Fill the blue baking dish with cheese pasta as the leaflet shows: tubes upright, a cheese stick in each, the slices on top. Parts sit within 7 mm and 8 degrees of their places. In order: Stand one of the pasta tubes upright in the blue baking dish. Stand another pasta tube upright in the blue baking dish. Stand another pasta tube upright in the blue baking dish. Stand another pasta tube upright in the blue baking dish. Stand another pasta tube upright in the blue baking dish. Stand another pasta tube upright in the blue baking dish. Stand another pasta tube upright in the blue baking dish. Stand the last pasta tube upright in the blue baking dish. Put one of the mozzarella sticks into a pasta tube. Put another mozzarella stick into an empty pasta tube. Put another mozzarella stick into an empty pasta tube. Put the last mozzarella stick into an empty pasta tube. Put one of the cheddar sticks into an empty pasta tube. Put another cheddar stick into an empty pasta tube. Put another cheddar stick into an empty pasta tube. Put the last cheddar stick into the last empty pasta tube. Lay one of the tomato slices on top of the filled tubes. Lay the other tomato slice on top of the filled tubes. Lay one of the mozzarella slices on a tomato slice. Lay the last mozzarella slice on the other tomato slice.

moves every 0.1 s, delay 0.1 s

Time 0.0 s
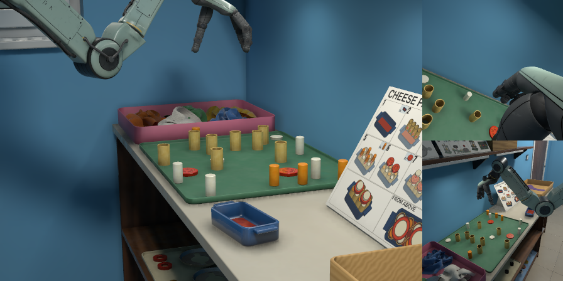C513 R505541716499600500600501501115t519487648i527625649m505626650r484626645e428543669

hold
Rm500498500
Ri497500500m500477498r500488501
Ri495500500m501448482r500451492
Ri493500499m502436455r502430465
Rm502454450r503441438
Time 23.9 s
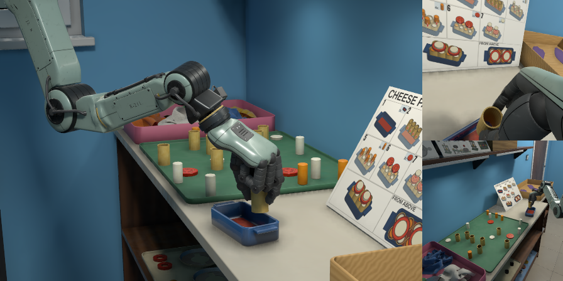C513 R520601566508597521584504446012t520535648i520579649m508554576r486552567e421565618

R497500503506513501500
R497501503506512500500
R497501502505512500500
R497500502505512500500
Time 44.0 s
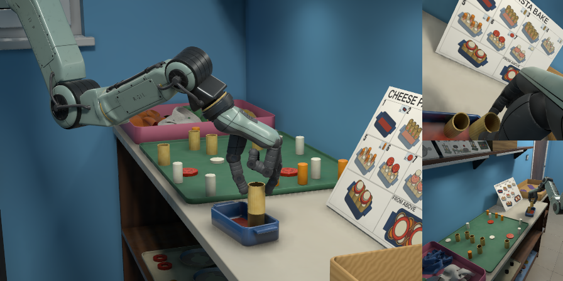C513 R519595561500600499600500493015t520532649i520579650m508554575r486552567e425562612

R500504500
R500504500
R500505500
R500505500
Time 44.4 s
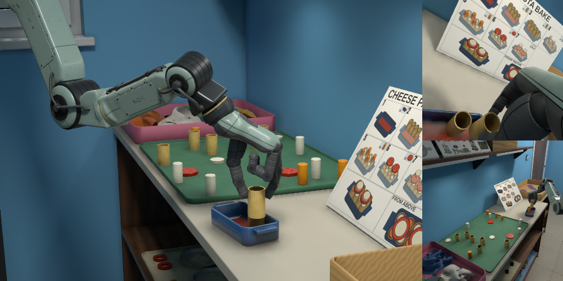C513 R519597561499600499600500493015t520532649i520579650m508554575r486552567e425562612

R499505501
R499505501
R500505501
R500504500
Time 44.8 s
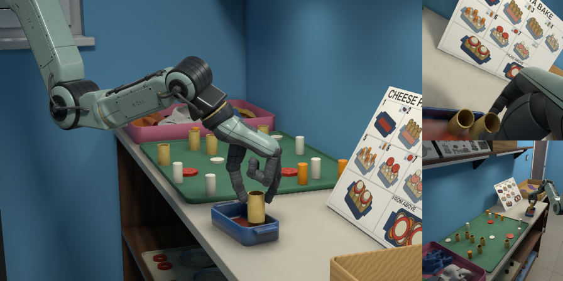C513 R519599562499600500600501493015t520532649i520579650m508554575r486552567e424563613

R501504500
R502504500
R503504501
R503503501
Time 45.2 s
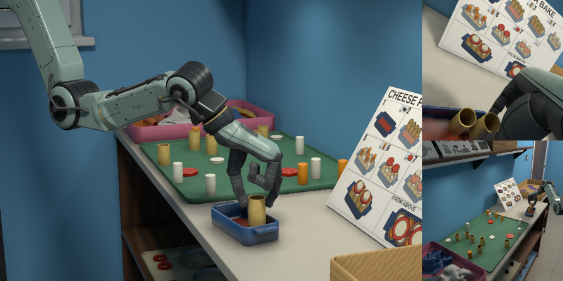C513 R519602562499600500600501493015t520532649i520579650m508554575r486552567e424563613

R503503501
R503504501
R503504501
R502503500
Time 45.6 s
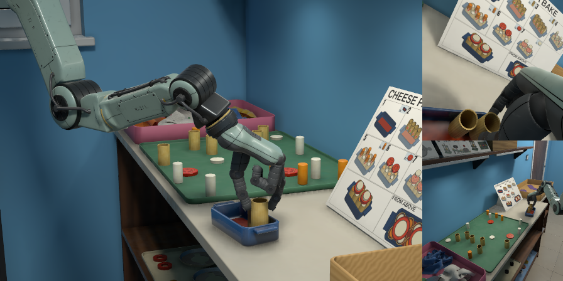C513 R521603562499600500600501493015t520532649i520579650m508554575r486552567e425563613

R502503500
R502504501
R502504502
R503503502
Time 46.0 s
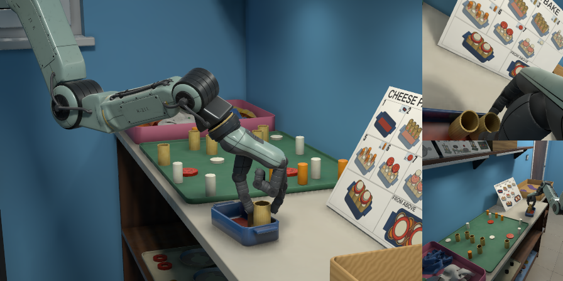C513 R522605562499600500600500493015t520532649i520579650m508554575r486552567e425562613

R503503501
R502504501
R501503501
hold
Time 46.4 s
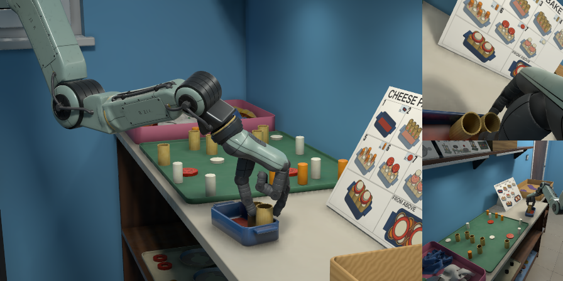C513 R523607563499600500600501493015t520532649i520579650m508554575r486552567e426562613

R500501500
hold
R500501500
R500501500
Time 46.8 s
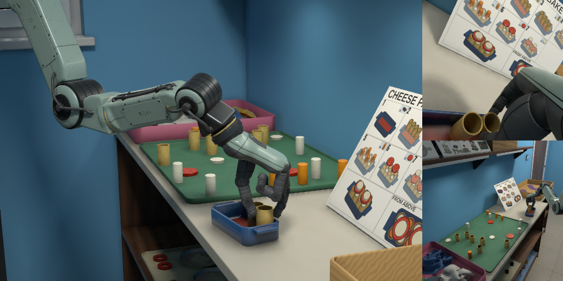C513 R523607563500600499600500493015t520532649i520579650m508554575r486552567e426562613

hold
R500501500
hold
hold
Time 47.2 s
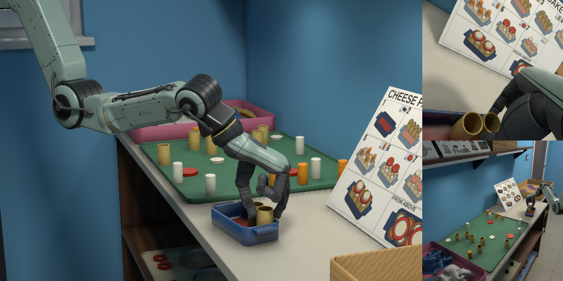C513 R523608563500600499600500493015t520532649i520579650m508554575r486552567e426562613

R500501501
hold
R500500500
R500500500t500510497i502489497
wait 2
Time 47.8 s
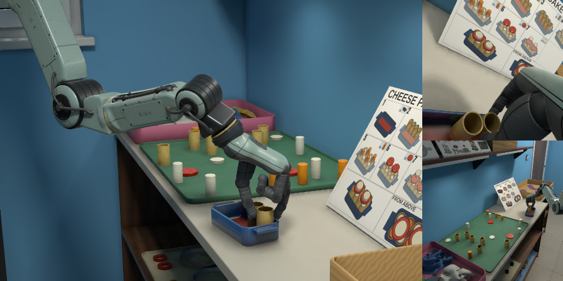C513 R523608563500600499600500493015t519532649i520579650m508554575r486552567e426562613

hold
hold
Rt502510498i501491498
Rt501504499i501496499
Rt500499500i500501500
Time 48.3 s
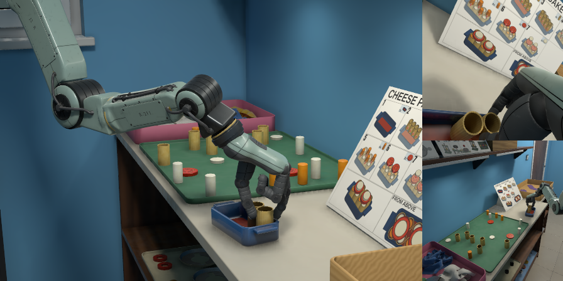C513 R523608563500600499600500493016t519532648i521578650m508554575r486552567e426562613

hold
Rt500499500
Ri500501500
Rt500498500i500502500
Rt500494500i499507500m500499502r500499502
R499500501t500493500i499507500m500499507r500498506
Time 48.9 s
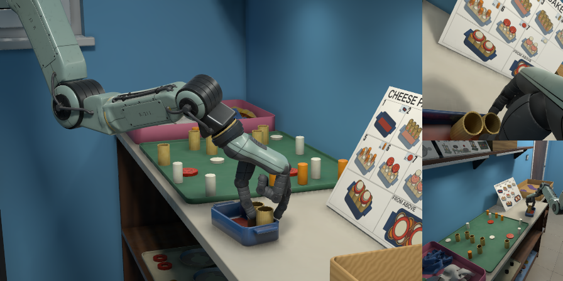C513 R523608563500600499600500493019t519529648i521581650m508554575r486552567e426562613

Rt501496500r501497508
Rm499500507r501498508
Rm499500507r500499506
Rm500499506r500500504
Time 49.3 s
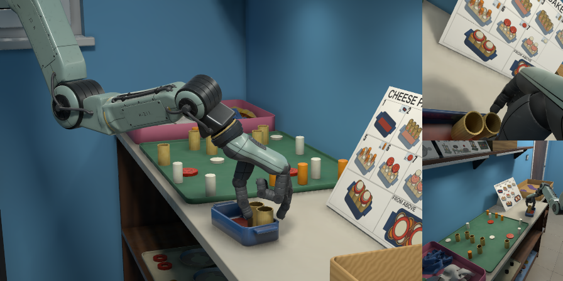C513 R523608563500600499600500493028t519523648i520588650m508553583r487548575e425562614

Rm500500503
Rm500500502
hold
hold
R500494499
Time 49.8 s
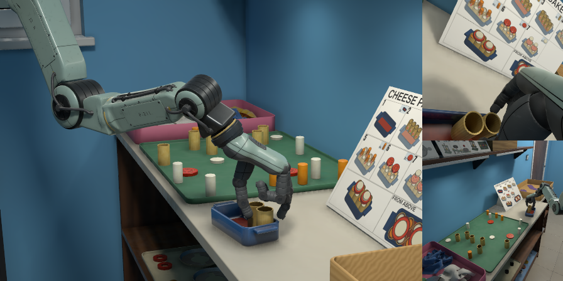C513 R523608563500600499600500493028t520524648i520588650m508552589r487548579e425562614

R500487499
R499480500
R498477502
R496479510
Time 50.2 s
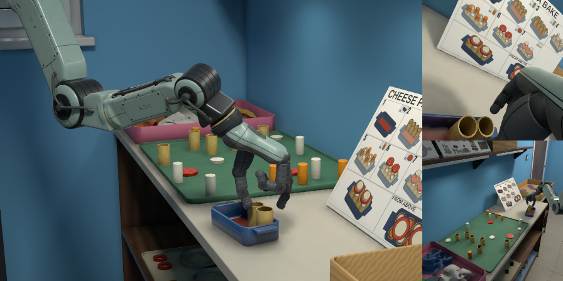C513 R523601563500600499600500493028t520524648i520588650m508552589r487548579e426562613

R493484521501499500500
R488492532
R485497539500498500500
R483500542
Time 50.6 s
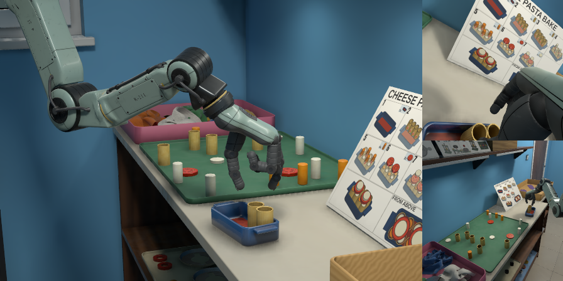C513 R518595574500600500600500494028t520524648i520588650m508552589r487548579e422565618

R483500541501498501500
R483500541501497501500
R483500542
R483500542501498500500
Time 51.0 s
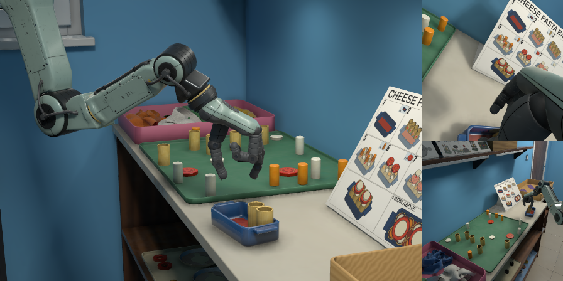C513 R510595592500600499600500498028t520524648i520588650m508552589r487548579e412570628

R483500542501498500500
R483500541501498501500
R484499541501498501500
R484499540500498500500
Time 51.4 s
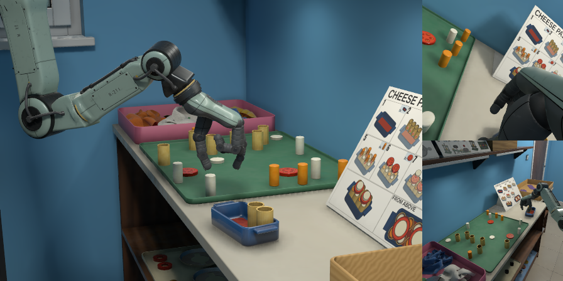C513 R502595611500600500600500500028t520524648i520588650m508552589r487548579e401572637

R484500540500497500500
R484500540
R484501540501498501500
R483502541
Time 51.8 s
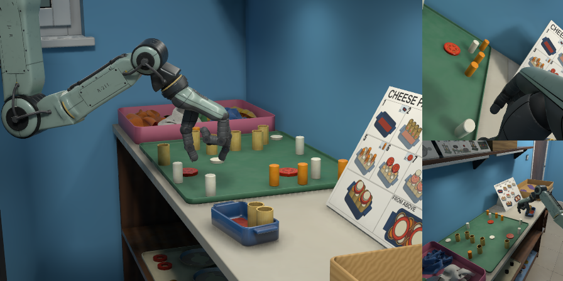C513 R495595629500600499600500503028t520524648i520588650m508552589r487548579e389573642

R483502541501498500500
R483501541501497500500
R483501542
R483500542501498500500
